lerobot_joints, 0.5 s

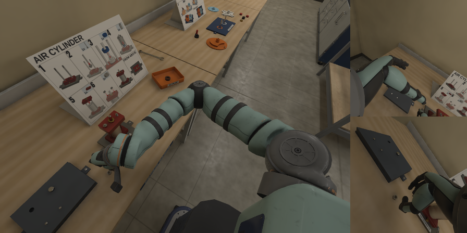R joints 74 42 -67 113 70 -94 98, 495 -37 49, 0 -1 -100, 96 28 0, 13, tips 14 22 90, 14 57 92, 5 36 62. L joints 75 73 -26 134 -151 105 -65, 481 154 353, 52 -74 -43, -70 -66 28, 81, tips 13 10 103, 18 -89 104, 3 -89 105. Torso joints 231. Base. Camera 255 17 596, 24 -54 -81, -85 -52 10
{"right_j1.pos": 73.9, "right_j2.pos": 42.4, "right_j3.pos": -66.9, "right_j4.pos": 112.7, "right_j5.pos": 70.0, "right_j6.pos": -93.9, "right_j7.pos": 98.1, "right_grip.pos": 16, "right_thumb_x.pos": 14.4, "right_thumb_y.pos": 21.8, "right_thumb_z.pos": 90.5, "right_index_x.pos": 14.4, "right_index_y.pos": 57.3, "right_index_z.pos": 91.8, "right_middle_x.pos": 5.3, "right_middle_y.pos": 36.4, "right_middle_z.pos": 62.1, "left_j1.pos": 74.6, "left_j2.pos": 72.8, "left_j3.pos": -25.6, "left_j4.pos": 134.1, "left_j5.pos": -150.7, "left_j6.pos": 105.2, "left_j7.pos": -65.5, "left_grip.pos": 100, "left_thumb_x.pos": 12.7, "left_thumb_y.pos": 10.3, "left_thumb_z.pos": 103.3, "left_index_x.pos": 17.8, "left_index_y.pos": -89.0, "left_index_z.pos": 104.3, "left_middle_x.pos": 3.4, "left_middle_y.pos": -89.5, "left_middle_z.pos": 105.3, "t1.pos": 230.9, "forward.pos": 0.0, "left.pos": 0.0, "turn_left.pos": 0.0}

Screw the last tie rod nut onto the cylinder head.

{"right_j1.pos": 71.7, "right_j2.pos": 41.3, "right_j3.pos": -67.7, "right_j4.pos": 111.4, "right_j5.pos": 66.3, "right_j6.pos": -91.2, "right_j7.pos": 96.6, "right_grip.pos": 16, "right_thumb_x.pos": 14.4, "right_thumb_y.pos": 21.1, "right_thumb_z.pos": 90.5, "right_index_x.pos": 14.4, "right_index_y.pos": 57.3, "right_index_z.pos": 91.8, "right_middle_x.pos": 5.3, "right_middle_y.pos": 36.5, "right_middle_z.pos": 62.8, "left_j1.pos": 74.6, "left_j2.pos": 72.7, "left_j3.pos": -25.7, "left_j4.pos": 134.1, "left_j5.pos": -150.7, "left_j6.pos": 105.1, "left_j7.pos": -65.5, "left_grip.pos": 100, "left_thumb_x.pos": 12.7, "left_thumb_y.pos": 10.2, "left_thumb_z.pos": 103.3, "left_index_x.pos": 17.8, "left_index_y.pos": -89.0, "left_index_z.pos": 104.3, "left_middle_x.pos": 3.4, "left_middle_y.pos": -89.4, "left_middle_z.pos": 105.3, "t1.pos": 231.0, "forward.pos": 0.0, "left.pos": 0.0, "turn_left.pos": 0.0}
